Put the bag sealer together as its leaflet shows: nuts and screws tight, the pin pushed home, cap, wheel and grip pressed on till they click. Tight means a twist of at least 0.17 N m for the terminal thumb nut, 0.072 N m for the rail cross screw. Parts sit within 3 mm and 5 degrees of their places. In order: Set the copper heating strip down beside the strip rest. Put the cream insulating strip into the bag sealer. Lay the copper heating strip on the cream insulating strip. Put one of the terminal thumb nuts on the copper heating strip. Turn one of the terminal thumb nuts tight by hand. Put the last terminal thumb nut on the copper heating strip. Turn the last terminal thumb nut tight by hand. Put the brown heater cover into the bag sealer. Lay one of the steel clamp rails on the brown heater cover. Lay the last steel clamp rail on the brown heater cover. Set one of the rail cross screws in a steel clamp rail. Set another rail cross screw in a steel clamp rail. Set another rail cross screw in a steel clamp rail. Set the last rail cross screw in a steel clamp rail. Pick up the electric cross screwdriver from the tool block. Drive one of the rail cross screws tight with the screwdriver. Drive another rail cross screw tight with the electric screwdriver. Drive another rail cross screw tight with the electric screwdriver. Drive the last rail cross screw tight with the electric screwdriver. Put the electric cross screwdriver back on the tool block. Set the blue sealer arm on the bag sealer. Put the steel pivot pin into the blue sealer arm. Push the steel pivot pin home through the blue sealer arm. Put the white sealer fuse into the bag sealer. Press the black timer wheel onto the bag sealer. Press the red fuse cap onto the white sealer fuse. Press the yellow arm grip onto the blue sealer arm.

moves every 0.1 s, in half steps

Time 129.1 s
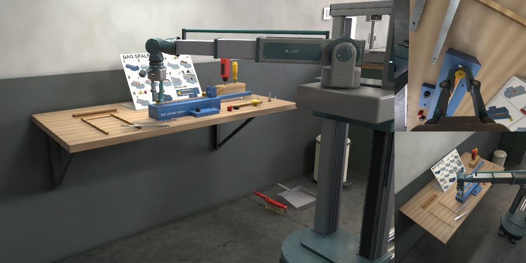C516 R457577664500600499421501562021e480520657

R499502498500654500500
R500500500500654500500
R500500500500648500500
R500500500500608500500
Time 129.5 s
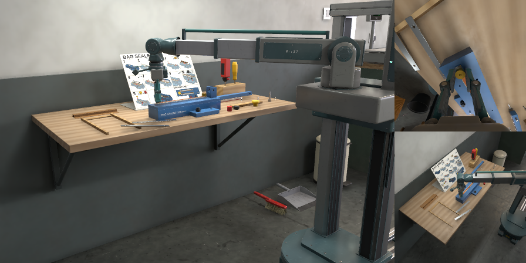C516 R457577663500600499492501600021e480520657

R500500500
hold
hold
R500500500500506500500
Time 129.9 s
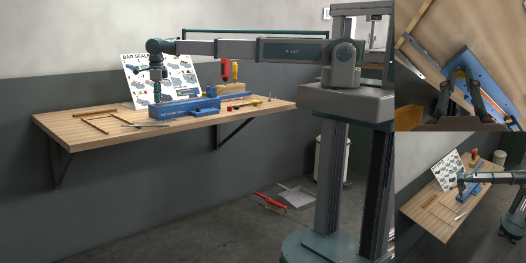C516 R457577663500600499507501600021e480520657

hold
hold
hold
R500500500500504500515
R500500500500502500505
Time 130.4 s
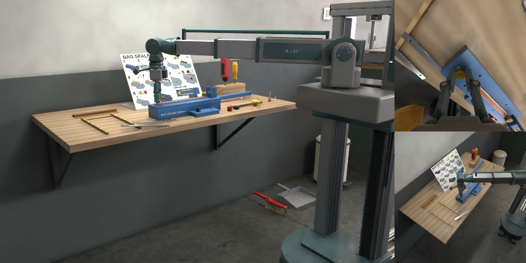C516 R456577663500600499508501600022e480520657

hold
hold
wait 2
R492478503500498500510
R479458507501496502500
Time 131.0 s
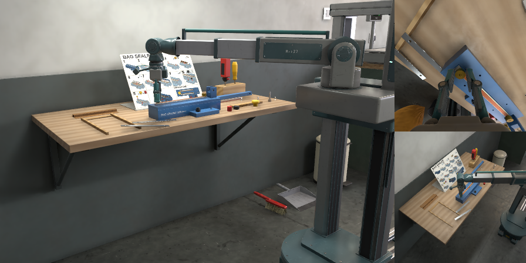C516 R456577663500600499508501600026e480520657

R443452520499486504500
R405464531501476508500
R377484543500468511500
R364502548500464511500
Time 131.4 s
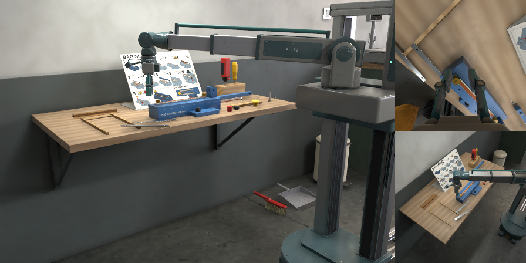C516 R444570667496600499498501600036e470514661

R363514550500462511500
R363520550498462511500
R361524551498462511500
R361530551496464512500
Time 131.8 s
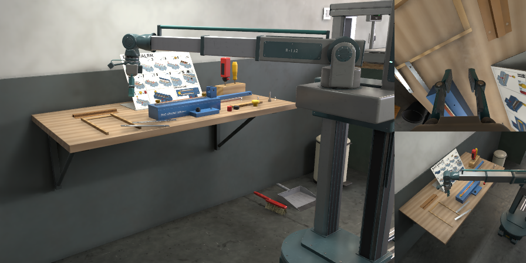C516 R423573675491600497477501597036e451517670

R362534553496464512500
R364538552496464512500
R364540554496464512500
R369544550496464512500
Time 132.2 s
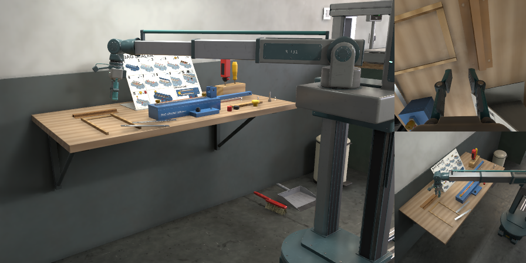C516 R401579684486599492458501591036e432522681

R390546543497470510500
R418544531496478508500
R451536517
R475526509499494503500
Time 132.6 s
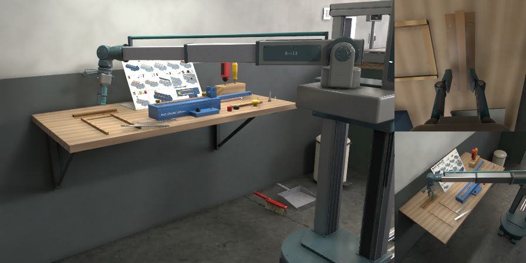C516 R386586690483598488445501584036e418529688

hold
hold
hold
hold
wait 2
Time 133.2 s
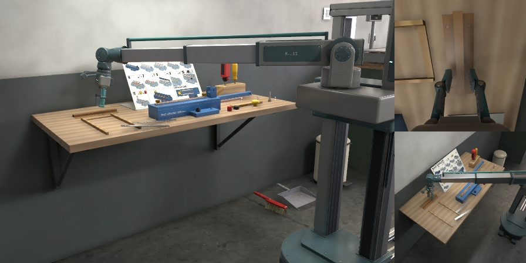C516 R384588690483598488445501583036e417531689

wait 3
R500516500
R499530498
R499540498
R499538498
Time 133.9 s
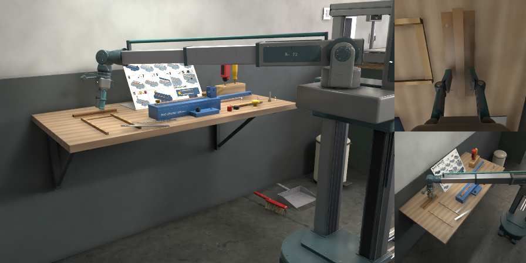C516 R384591690483598488445501583036e417534689

R499528498
hold
hold
R500502500
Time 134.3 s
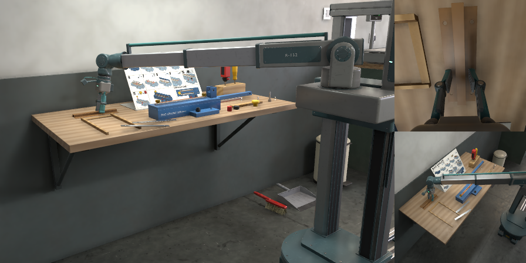C516 R384595690483598488445501583036e417537689

R500502500500500500473
hold
hold
hold
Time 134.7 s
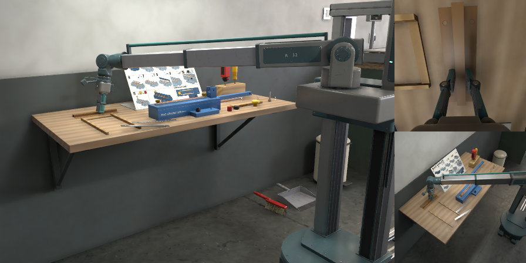C516 R384595690483598488445501583020e417537689

hold
hold
hold
hold
R502474499
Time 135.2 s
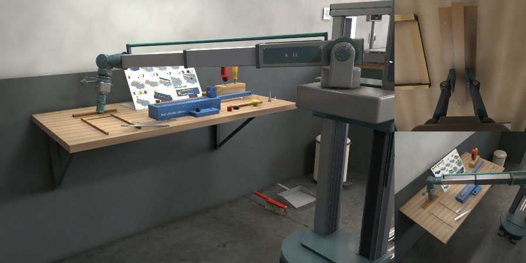C516 R384595690483598488445501583020e417537689

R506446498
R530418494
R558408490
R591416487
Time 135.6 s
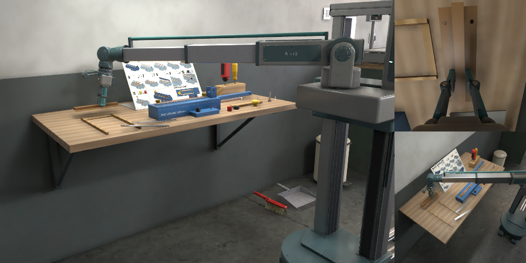C516 R388585689483598488445501583020e421528688

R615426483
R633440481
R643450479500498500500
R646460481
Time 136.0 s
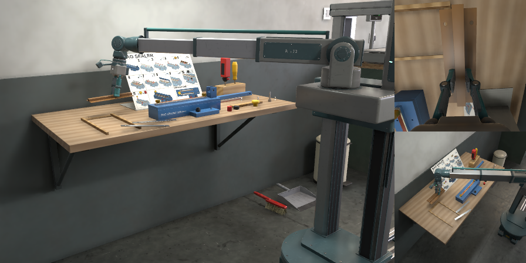C516 R408574686483598488445500583021e440518684

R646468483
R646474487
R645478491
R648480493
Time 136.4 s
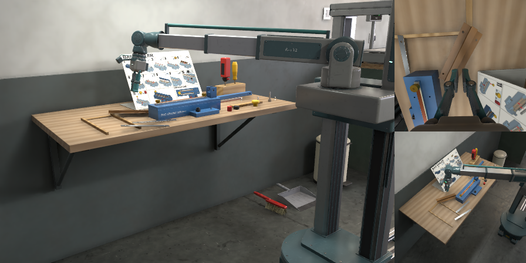C516 R431569684483598488444500583008e464514681

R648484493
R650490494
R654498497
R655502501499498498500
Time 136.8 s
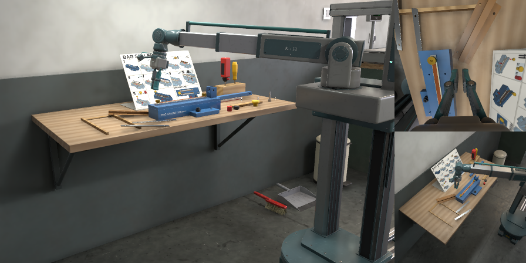C516 R455567683482598488444500583008e487513679

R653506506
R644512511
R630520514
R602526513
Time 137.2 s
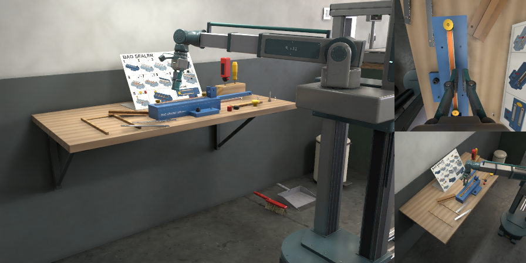C516 R478569684483598487443501582008e510514679

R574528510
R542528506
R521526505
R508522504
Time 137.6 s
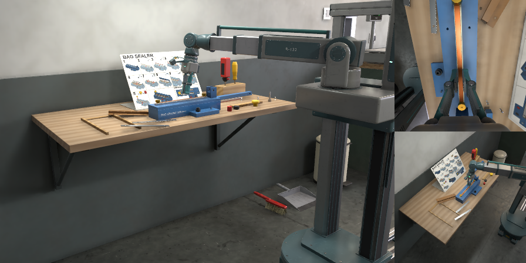C516 R488573685483598487443501582008e519518680

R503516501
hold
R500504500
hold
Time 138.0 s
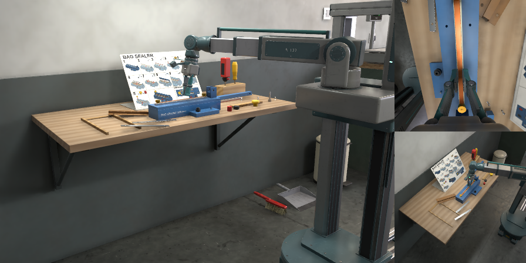C516 R488575685483598488443501582008e519520680

hold
R485486499502502499528
R465474495502506499500
R427476492503516497500
R394490488502524493500
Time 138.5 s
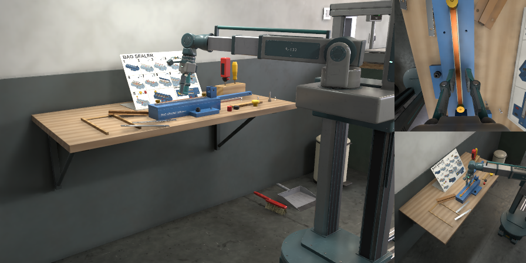C516 R484572685483598489446500584027e514517679

R368504487501528491500
R356512487501530491500
R352518484501532491500
R352522484503532490500
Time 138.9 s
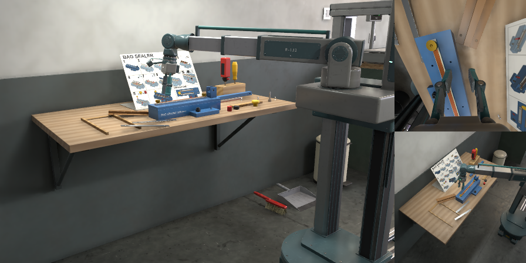C516 R462574683487599492460502592036e491518677

R353526486501532491500
R356530487501532491500
R358534488501532491500
R366538488499530492500
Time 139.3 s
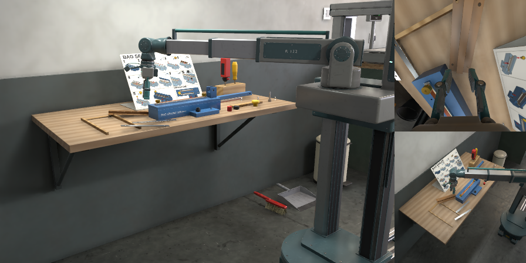C516 R438578681491599495477503597036e466521675

R386540489500526494500
R414538490501520496500
R447532493
R473524497
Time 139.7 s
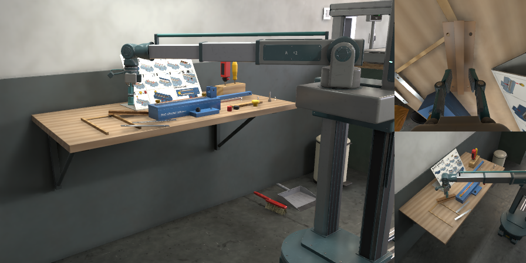C516 R423584679494600496490504599036e449526674

R490514497500502500500
R497506499
hold
hold
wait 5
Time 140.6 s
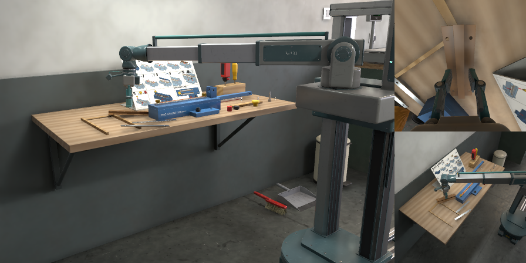C516 R421586679494600496491504599036e448528674

R500516500
R499532498
R497540499
R497538499
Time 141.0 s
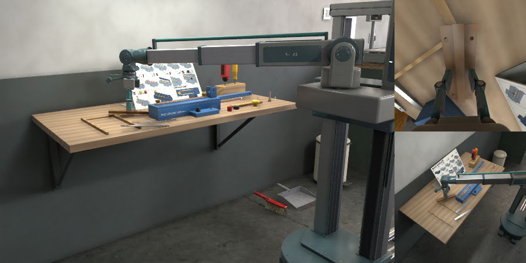C516 R421590679494600496491504599036e448531674

R499528498
R500518500
hold
R500504500
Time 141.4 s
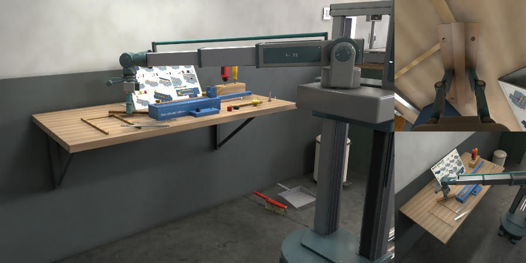C516 R421593679494600496491504599036e448535674

R500502500500500500473
hold
hold
hold
hold
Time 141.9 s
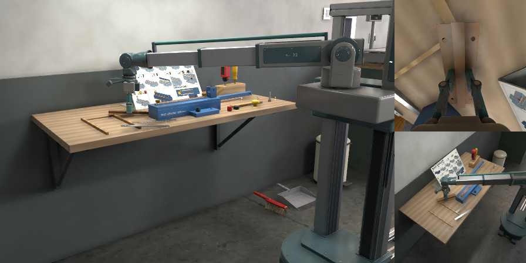C516 R421593679494600496491504599020e448535674

hold
hold
hold
hold
hold
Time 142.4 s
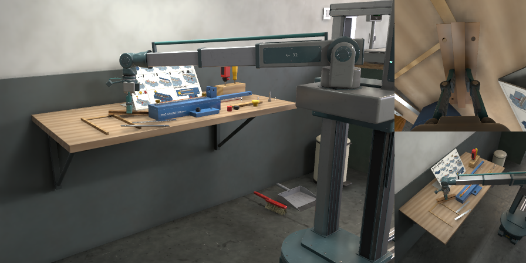C516 R421593679494600496491504599020e448535674

R500472500
R502440499
R506402500
R518382498
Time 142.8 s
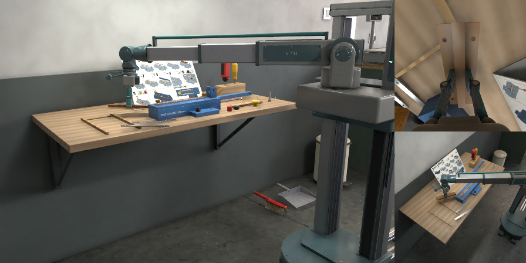C516 R422584679494600496490504599020e448528674

R550392493500494500500
R590412483501488497500
R622438480501482497500
R638460481501478497500
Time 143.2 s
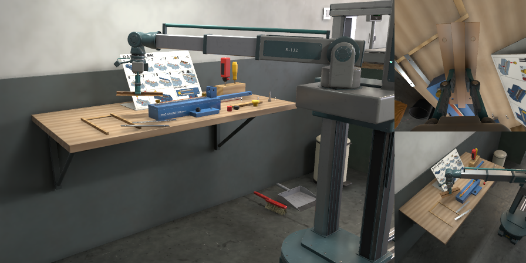C516 R435570677495600496484503599020e459515672

R646472487501474497500
R647480491503472497500
R649488496503468497500
R649494503504464494500
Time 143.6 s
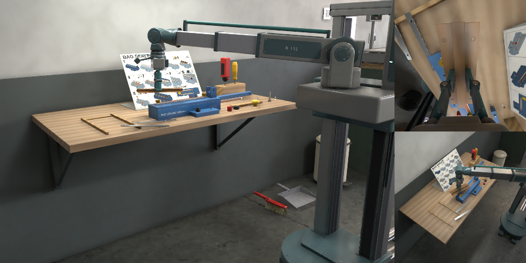C516 R459567675497600497468502595020e481511669

R642506512504460494500
R626516521505458496500
R594530526503462497500
R562538525503470497500
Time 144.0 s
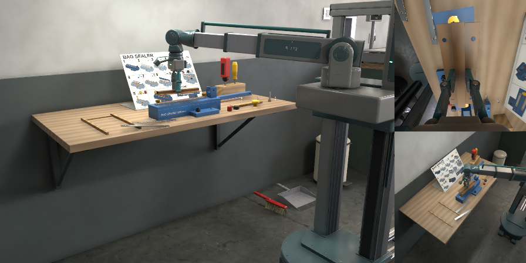C516 R478570678499600499448501586020e500513669

R532538518
R512532511502490499500
R504524505
R501516502
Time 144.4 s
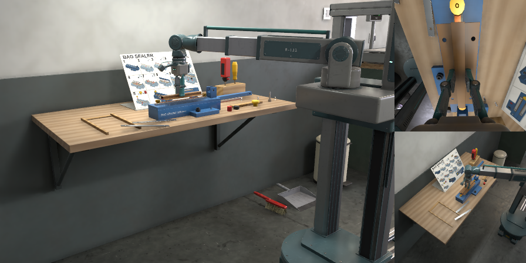C516 R481575680500600499443500582020e503518670

hold
hold
hold
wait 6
R500504500
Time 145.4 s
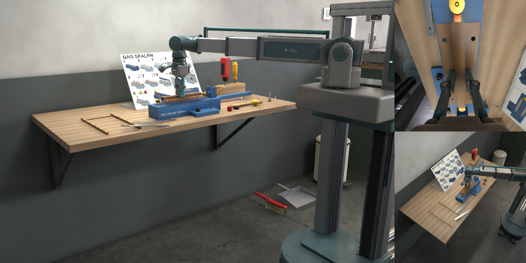C516 R481575680500600500443500582020e503519670

R502508499499500498500
R500512500
R500512500
R498512501
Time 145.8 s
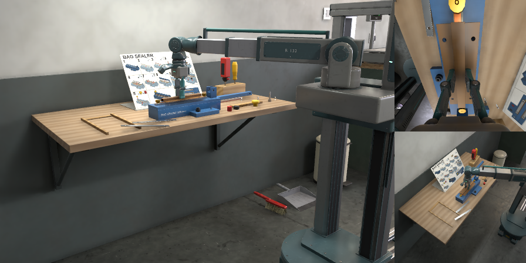C516 R481577680501600499443501582020e503520670

R500512500
R500512500
R500514500
R500512500
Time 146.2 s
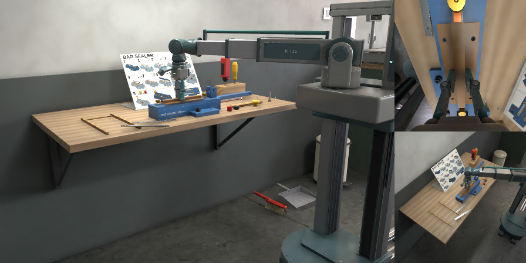C516 R481579680501600499443501582020e503522671

R500512500
hold
hold
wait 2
R500500500500500500515
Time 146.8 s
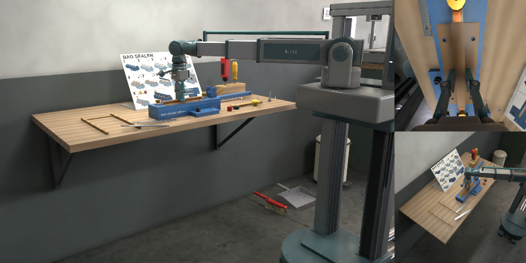C516 R481580680500600499443501582020e503523671

R500500500500500500511
hold
hold
hold
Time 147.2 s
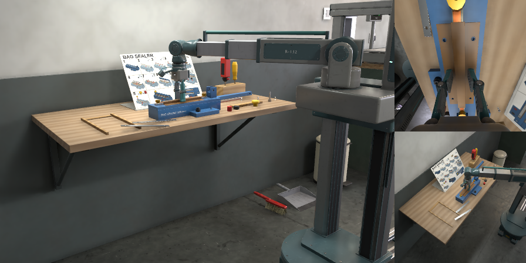C516 R481580680500600499443501582032e503523671

hold
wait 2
R502480493
R501460478499502503503
R500454441496504508503
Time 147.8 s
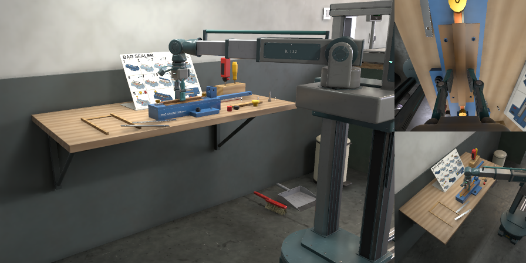C516 R481578679500600499443501582031e503521670

R493464403491506512503
R476482377490508514503
R454496370489508517495
R430508374489508517500
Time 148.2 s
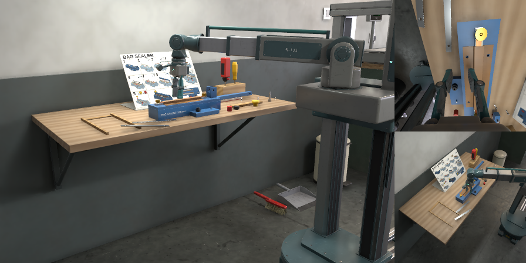C516 R478574662493600495446501584034e505518657

R410516383489508517500
R394520397489508517500
R384520411491508516500
R377526422491508516500
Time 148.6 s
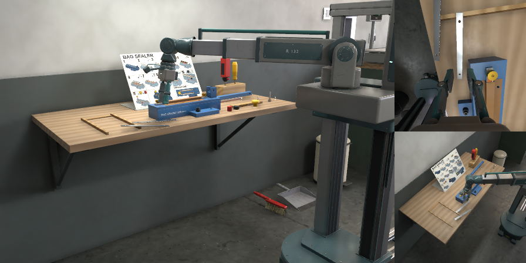C516 R462576645484598490450500587029e495520645

R378534430492506513500
R396538445493504511500
R421538462496504508500
R452532479498502505500
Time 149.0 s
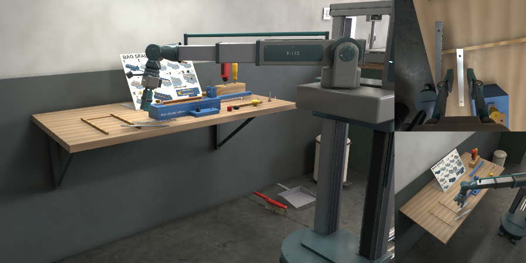C516 R445582635478597487453501588029e482526639

R478524491
R493514498
hold
hold
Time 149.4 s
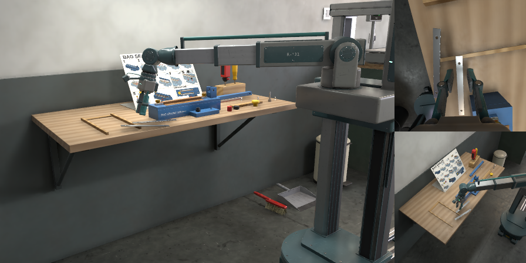C516 R442585634476596487453501588029e480529638

hold
hold
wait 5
R501510497
R501518497
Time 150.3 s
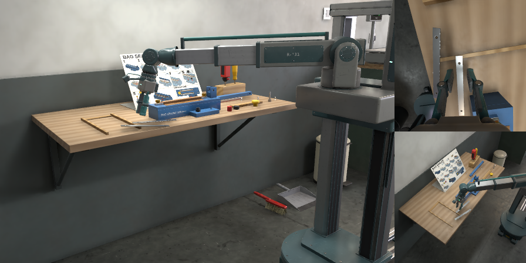C516 R442586634476596487453501588029e480529638

R504526499
R503530501
R503532501
R502532499
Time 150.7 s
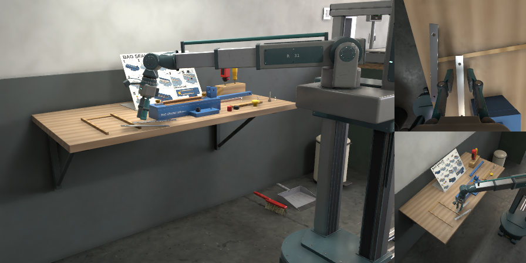C516 R443590634476596487453501588029e480533638

R502526499
R500518500
R500510500
hold
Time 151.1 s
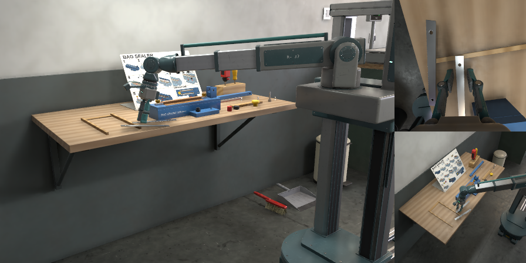C516 R443593634476596487453501588029e480536638

hold
R500500500500500500479
hold
hold
hold
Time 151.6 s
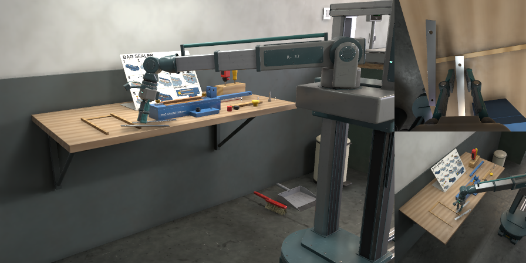C516 R443594634476596487453501588019e480536638

hold
hold
hold
hold
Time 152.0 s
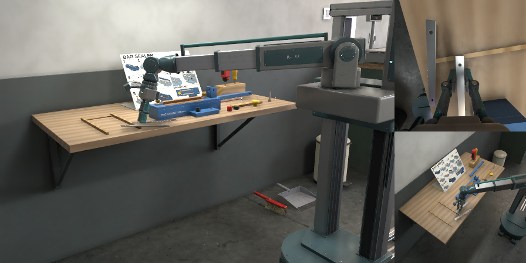C516 R443594634476596487453501588017e480536638

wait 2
R500472500
R503444501
R508408510497500499500
R517390524494498496500
